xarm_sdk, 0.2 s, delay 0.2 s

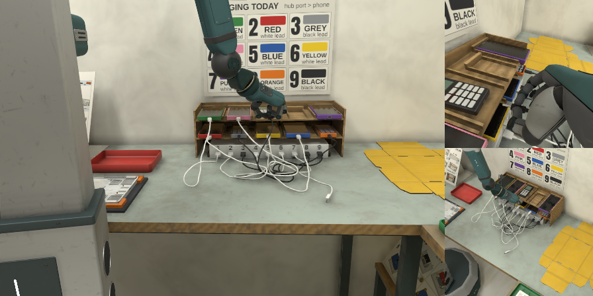R 304 -552 948, 52 -12 -84, -28 -96 -3, 0, tips 17 36 106, 20 55 109, 6 45 63. Base. Camera -713 -262 1178, 95 -14 -29, -15 -99 -3
arm.set_servo_cartesian([304.3, -552.2, 947.7, -177.8, -32.5, -17.3])
arm.set_gripper_position(0)
arm.move_thumb(17.2, 35.8, 106.4)
arm.move_index(20.0, 54.9, 108.6)
arm.move_middle(6.3, 45.5, 62.6)
base.move(0.0, 0.0, 0.0)

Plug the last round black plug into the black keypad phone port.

arm.set_servo_cartesian([313.1, -554.9, 948.1, -177.8, -32.5, -16.8])
arm.set_gripper_position(4)
arm.move_thumb(18.9, 45.6, 101.5)
arm.move_index(20.7, 45.9, 102.7)
arm.move_middle(6.7, 45.4, 62.2)
base.move(0.1, 0.0, 0.0)
